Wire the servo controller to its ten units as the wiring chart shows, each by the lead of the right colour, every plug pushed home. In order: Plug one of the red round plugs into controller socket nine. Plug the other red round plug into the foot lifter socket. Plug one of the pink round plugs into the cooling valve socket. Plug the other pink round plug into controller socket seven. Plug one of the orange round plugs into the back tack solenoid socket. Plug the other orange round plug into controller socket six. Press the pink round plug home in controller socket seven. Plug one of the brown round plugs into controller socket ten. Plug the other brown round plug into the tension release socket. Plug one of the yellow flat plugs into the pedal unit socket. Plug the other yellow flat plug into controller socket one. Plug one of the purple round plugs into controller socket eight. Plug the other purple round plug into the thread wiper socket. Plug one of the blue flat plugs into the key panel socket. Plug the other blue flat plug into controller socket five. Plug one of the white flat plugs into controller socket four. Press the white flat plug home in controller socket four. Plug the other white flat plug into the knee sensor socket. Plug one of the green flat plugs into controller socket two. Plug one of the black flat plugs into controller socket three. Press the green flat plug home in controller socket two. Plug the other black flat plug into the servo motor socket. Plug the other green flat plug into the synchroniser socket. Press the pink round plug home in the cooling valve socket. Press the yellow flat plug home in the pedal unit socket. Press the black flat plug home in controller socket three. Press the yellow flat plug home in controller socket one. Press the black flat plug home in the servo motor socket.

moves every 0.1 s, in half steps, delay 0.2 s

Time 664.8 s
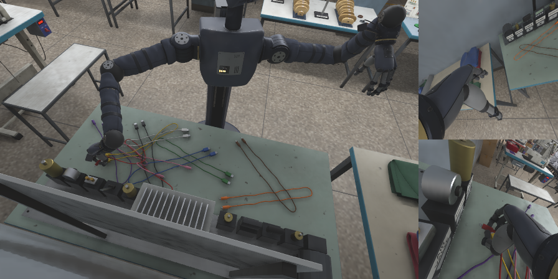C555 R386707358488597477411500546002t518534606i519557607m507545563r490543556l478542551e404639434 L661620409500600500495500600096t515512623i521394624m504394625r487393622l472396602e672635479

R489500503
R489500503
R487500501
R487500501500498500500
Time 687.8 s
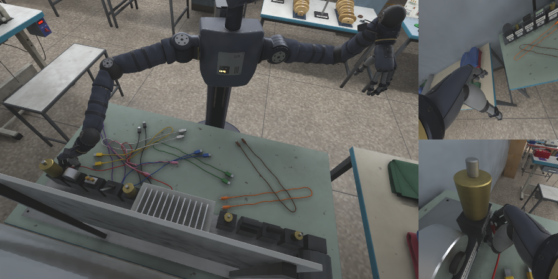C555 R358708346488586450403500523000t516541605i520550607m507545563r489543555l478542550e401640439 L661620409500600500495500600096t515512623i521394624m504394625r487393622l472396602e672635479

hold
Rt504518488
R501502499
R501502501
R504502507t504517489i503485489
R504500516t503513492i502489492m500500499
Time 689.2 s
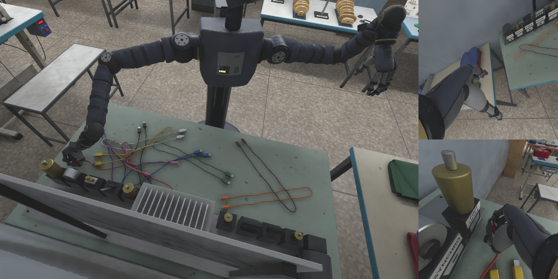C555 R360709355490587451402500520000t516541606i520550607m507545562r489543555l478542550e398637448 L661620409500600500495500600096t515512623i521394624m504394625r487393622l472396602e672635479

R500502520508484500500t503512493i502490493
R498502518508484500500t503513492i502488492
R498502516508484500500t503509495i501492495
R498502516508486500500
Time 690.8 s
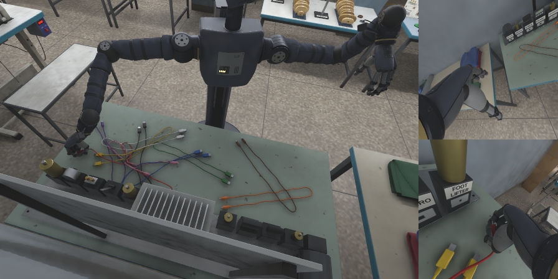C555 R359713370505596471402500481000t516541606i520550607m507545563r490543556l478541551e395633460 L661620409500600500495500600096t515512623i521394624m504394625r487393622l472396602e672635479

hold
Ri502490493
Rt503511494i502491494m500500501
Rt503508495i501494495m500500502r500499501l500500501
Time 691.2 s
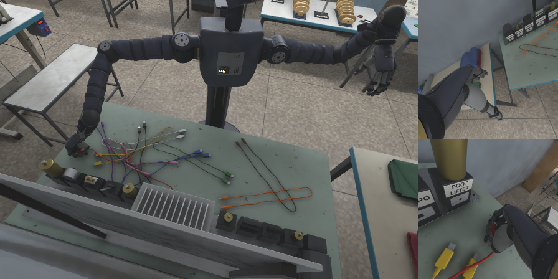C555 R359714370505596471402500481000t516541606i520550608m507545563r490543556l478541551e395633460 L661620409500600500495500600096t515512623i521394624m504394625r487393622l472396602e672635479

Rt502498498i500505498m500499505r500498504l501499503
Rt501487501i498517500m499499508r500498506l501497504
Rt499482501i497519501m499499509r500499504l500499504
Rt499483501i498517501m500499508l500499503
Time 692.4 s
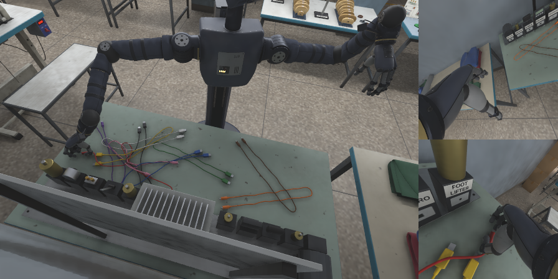C555 R359714370505596471402500481021t517522606i517572608m506544575r490541565l479539559e395633460 L661620409500600500495500600096t515512623i521394624m504394625r487393622l472396602e672635479

R500496500
R500494500
R500492500
R499490501
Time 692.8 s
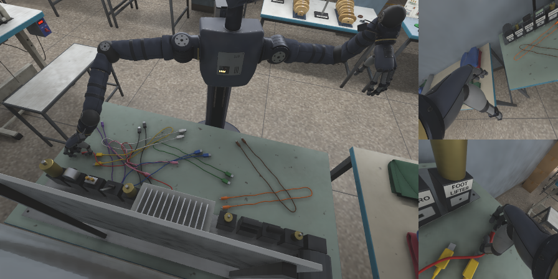C555 R359713370505596471402500481020t516522606i517571608m506544575r490540566l479539560e395633461 L661620409500600500495500600096t515512623i521394624m504394625r487393622l472396602e672635479

R500488500
R500488500
R500490500
R500492500
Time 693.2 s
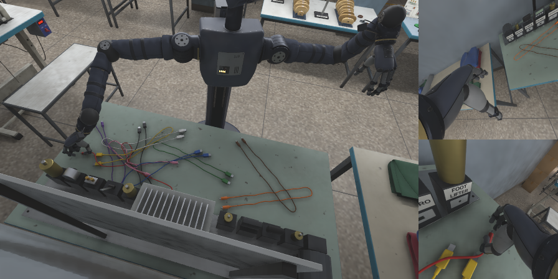C555 R359711370505596471402500481020t516522606i517571608m506544575r490540566l479539560e395632462 L661620409500600500495500600096t515512623i521394624m504394625r487393622l472396602e672635479

R501496501
R501498501
hold
hold
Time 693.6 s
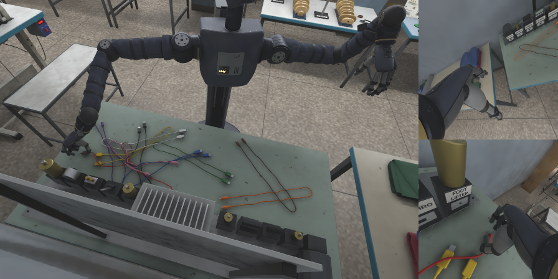C555 R359709370505596471402500481020t516522606i517571608m506544575r490540566l479539560e395632462 L661620409500600500495500600096t515512623i521394624m504394625r487393622l472396602e672635479

hold
L501502499
L503506494
L504510487497500500500
L507516482
L509520477496498499500
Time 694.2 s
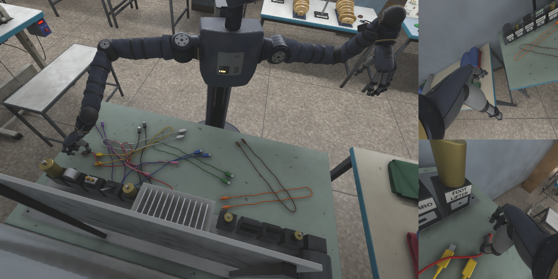C555 R359709370505596471402500481020t516522606i517571608m506544575r490540566l479539560e395632462 L661621408500600500495500600096t515512623i521394624m504394625r487393622l472396602e672636479

L510524473e499518496
L510528470496498496500e499522493
L512532463493500496500e497524491
L510538459493500496500e496526493
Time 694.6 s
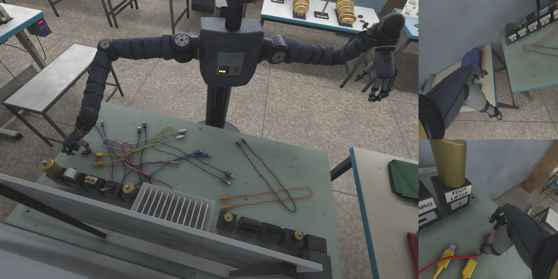C555 R359709370505596471402500481020t516522606i517571608m506544575r490540566l479539560e395632462 L663625403501600497494503600096t515512623i521394624m504394625r487393622l472396602e672639478

L509542455493502496500e496526490
L507548451493502493500e496530490
L505550445492504491500e494532486
L499550442490506490500e493534484
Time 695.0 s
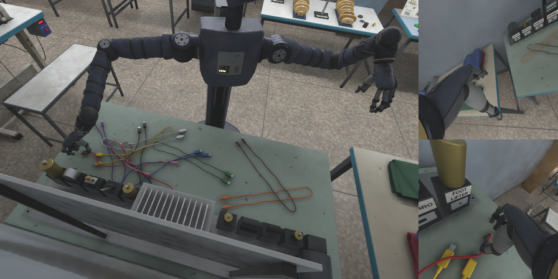C555 R359710370505596471402500481020t516522606i517571608m506544575r490540566l479539560e395632462 L665634394504600493495508600096t515512623i521394624m504394625r487393622l472396602e671644476

L493556439490506490500e492538480
L488558433489508489500e490538479
L478558429486512486500e487538476
L468558428486516483500e486540472
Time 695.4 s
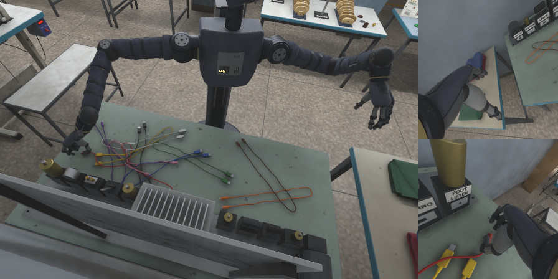C555 R359710370505596471402500481020t516522606i517571608m506544575r490540566l479539560e395632462 L665646381511598486499514599096t515512623i521394624m504394625r487393622l472396602e669651472

L457558425486518483500e485540467
L445556422485520482500
L431550422482524479500
L418540423478530474500e479532462
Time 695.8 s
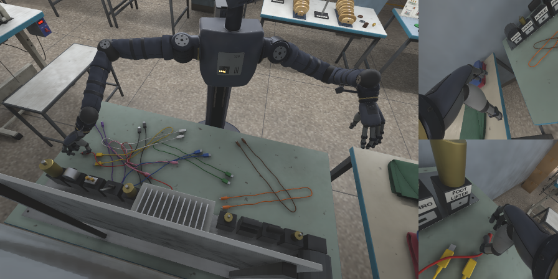C555 R359709370505596471402500481020t516522606i517571608m506544575r490540566l479539560e395632462 L658658364521595475513522597096t515512623i521394624m504394625r487393622l472396602e666658465

L406518425472534469500e483520460
L394488427463540460500e486508457
L382458434454546453500e489498458
L373434446447550446500e492486458
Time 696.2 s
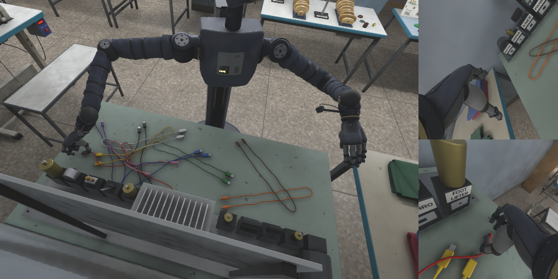C555 R359710370505596471402500481020t516522606i517571608m506544575r490540566l479539560e395632462 L641664347532583454540532586096t515512623i521394624m504394625r487393622l472396602e662663456

L369422455441552440500e492480458
L374418458435550437500e490478456
L387420457430546437500e488478453
L403428458428540436500e486480452
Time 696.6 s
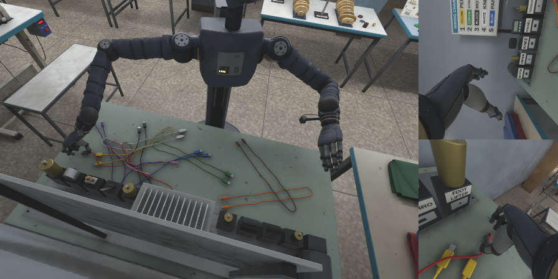C555 R359709370505596471402500481020t516522606i517571608m506544575r490540566l479539560e395632462 L614648334535542416580534550096t515512623i521394624m504394625r487393622l472396602e660660446

R500500500 L411440467432538435500e485478453
L412454477435538432500e483476455
L410470488438538432500e482472456
L407492499441540432500e483470457
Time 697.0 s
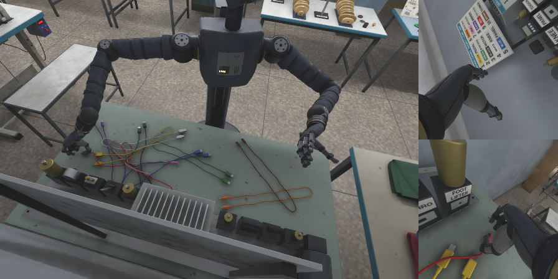C555 R359710370505596471402500481020t516522606i517571608m506544575r490540566l479539560e395632462 L592632325513483402599504512096t515512623i521394624m504394625r487393622l472396602e657655436

L408514509447540429500e483468460
L419532515449540429500e483464463
L431546521454542430500e483462466
L445560524461542432500
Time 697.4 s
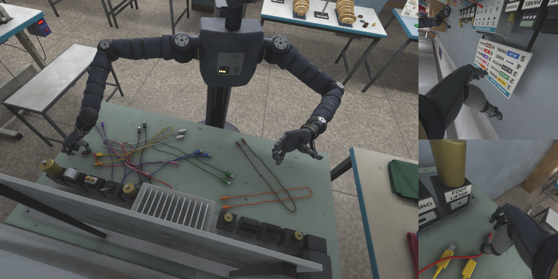C555 R359710370505596471402500481020t516522606i517571608m506544575r490540566l479539560e395632462 L570630326467449420589455493096t515512623i521394624m504394625r487393622l472396602e653648427

L460570525466542432500
L477574525471540433500
L494576523476538436500
L508576520482536442500e486460480
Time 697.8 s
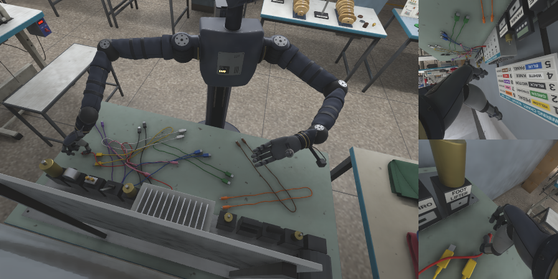C555 R359710370505596471402500481020t516522606i517571608m506544575r490540566l479539560e395632462 L558644333422459452551415489096t515512623i521394624m504394625r487393622l472396602e650641421

L523570517488532445500
L531562514490530448500
L538556513492526452500
L541546510495522458500
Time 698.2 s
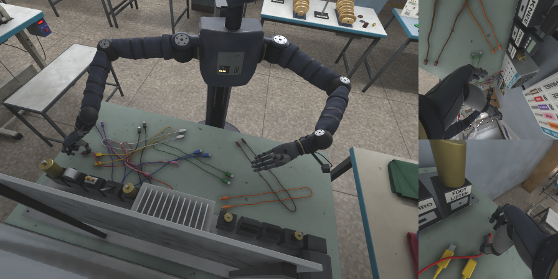C555 R359709370505596471402500481020t516522606i517571608m506544575r490540566l479539560e395632462 L560661338403493478509401494096t515512623i521394624m504394625r487393622l472396602e647634417

L542538509497520463500
L540528506499516470500
Re500502500 L533522504499512476500e494478494
L527516504500508480500
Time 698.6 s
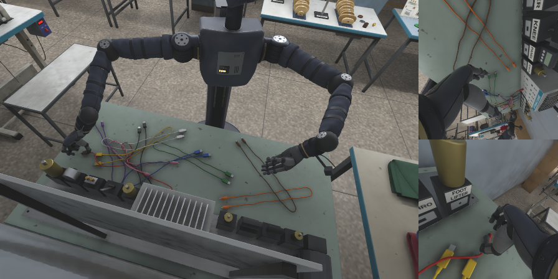C555 R359710370505596471402500481020t516522606i517571608m506544575r490540566l479539560e395632462 L569672341403522494478402498096t515512623i521394624m504394625r487393622l472396602e645629416

L520508503500506486500
L510504501
L504502501500502497500
hold
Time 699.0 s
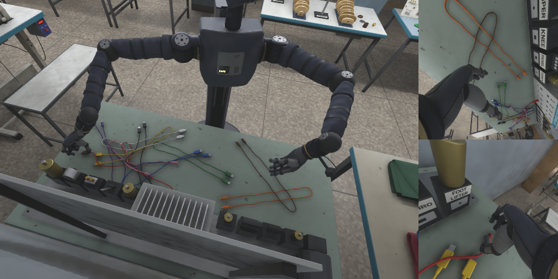C555 R359710370505596471402500481020t516522606i517571608m506544575r490540566l479539560e395632462 L574676342406534500466406500096t515512623i521394624m504394625r487393622l472396602e645627415

hold
R501498501i500499500
R504492504500502500500t501505500i501495500
R506488509500506500500
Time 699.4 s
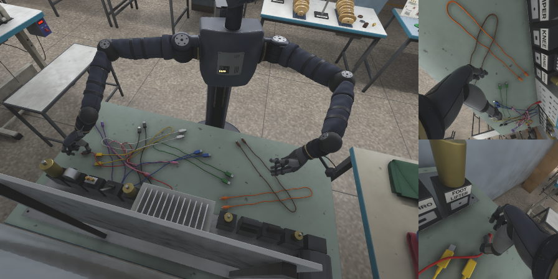C555 R359709370505596471402500481020t516522606i517571608m506544575r490540566l479539560e395632462 L575676342406534501466406500096t515512623i521394624m504394625r487393622l472396602e645626415

R506490509500514500500i501496500 L500500500
R506494506501520499500t500502500i500498500
R506498503501526499500
R504498504500530500500t500501499i500495498m500500499r500500499l500500499
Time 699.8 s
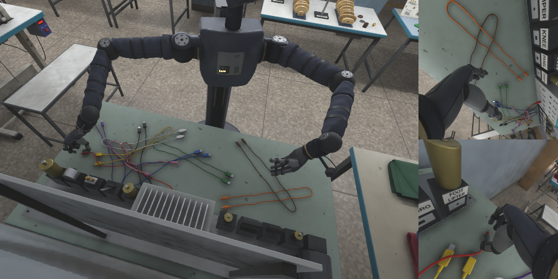C555 R361708372503596471400500490013t517527606i518566608m506543575r490540566l479539560e395632463 L575676342406534500466406500096t515512623i521394624m504394625r487393622l472396602e644627415

R503498503500532500500t500501500i500499500r500501500l500501500
R504498501501532499500t500503499i500497499r500500499l500500499
R504500501501532499500t500500501i500502501m500500501r500500501l500500501
R504502501500532500500
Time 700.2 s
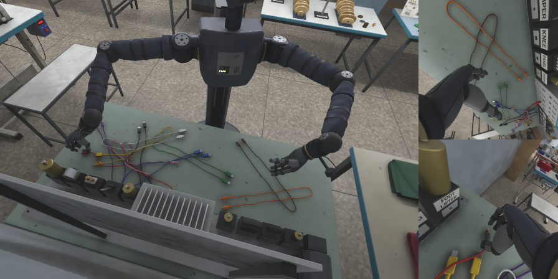C555 R361707372497596472401501513010t517529606i518564607m506543574r490540566l479539559e395633458 L575676342406534500466406500096t515512623i521394624m504394625r487393622l472396602e644627415

R504502501501532501500
R504500501503532500500
R503498500501532499500
R503498500500532500500
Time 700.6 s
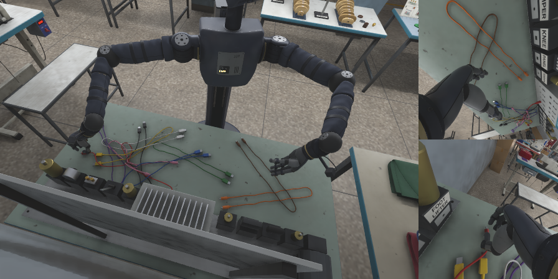C555 R362707373490596474407501536011t517529607i518565608m506543575r490540566l479539560e397635452 L574676342406534500466406500096t515512623i521394624m504394625r487393622l472396602e644627415

R504500501500532500500
R504502501501532499500
R504502501501532499500
R504500501501532499500e512504463
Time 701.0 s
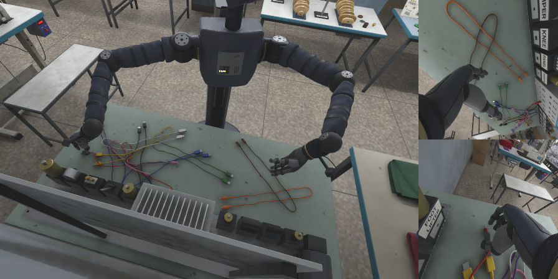C555 R362707373485596477418501557011t517529607i518565608m506543575r490540566l479539560e398637446 L575676342406534500466406500096t515512623i521394624m504394625r487393622l472396602e644627415

R501500501501532501500
R500500500501532501500
R503502500501532499500
R503502500501532499500
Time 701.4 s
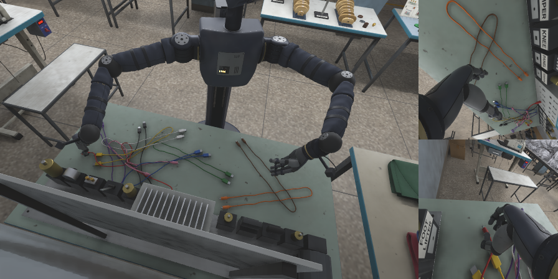C555 R362708373480596482434501575011t517529607i518565608m506543575r490540566l479539560e401638439 L575676342406534500466406500096t515512623i521394624m504394625r487393622l472396602e644627415

R504502501500532500500
R504502501500532500500
R501502501500532500500
R503502500501532499500
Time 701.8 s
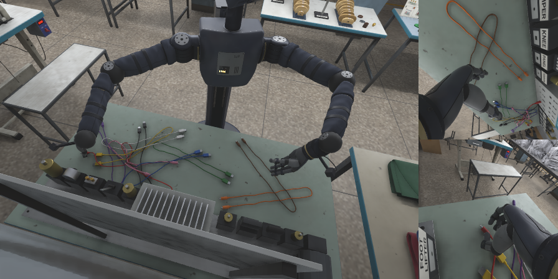C555 R363708374477596487454501589011t517529607i518565608m506543575r490540566l479539560e405641432 L575676342406534500466406500096t515512623i521394624m504394625r487393622l472396602e645627415

R503502500501532499500
R501504499500532500500
R501506501501528501500
R501508501501522501500
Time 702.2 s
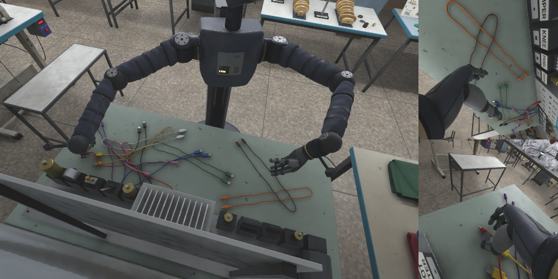C555 R363709374475597493476501597011t517529607i518565608m506543575r490540566l479539560e410643424 L575676342406534500466406500096t515512623i521394624m504394625r487393622l472396602e645627415

R501512501500514500500
R500516500
R500512500500502500500
hold
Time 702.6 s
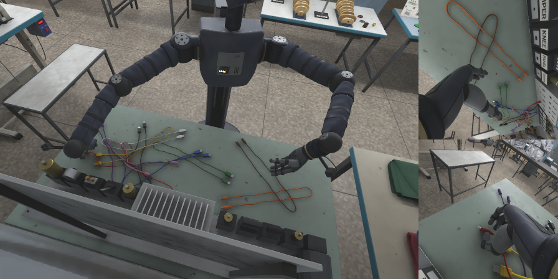C555 R363711374474597496488500599011t517529607i518565608m506543575r490540566l479539560e415646419 L575676342406534500466406500096t515512623i521394624m504394625r487393622l472396602e645627415

hold
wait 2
R499502499
R497504497
R499506499
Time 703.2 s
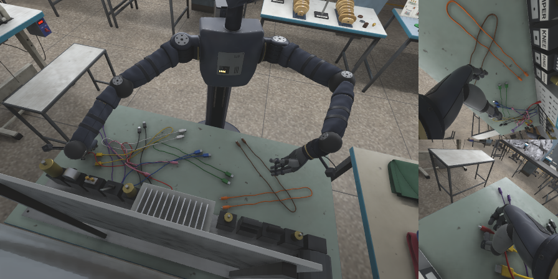C555 R363712374474597497488500599011t517529607i518565608m506543575r490540566l479539560e415646418 L575676342406534500466406500096t515512623i521394624m504394625r487393622l472396602e644627415

R499506499
R499504499
R499504499
R499504499
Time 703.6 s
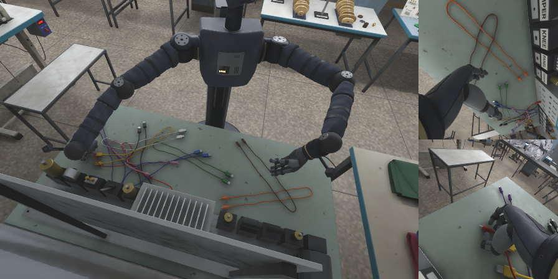C555 R363713374474597497488500599011t517529607i518565608m506543575r490540566l479539560e417647416 L575676342406534500466406500096t515512623i521394624m504394625r487393622l472396602e644627415

R499506499
hold
R500504500
R499504501
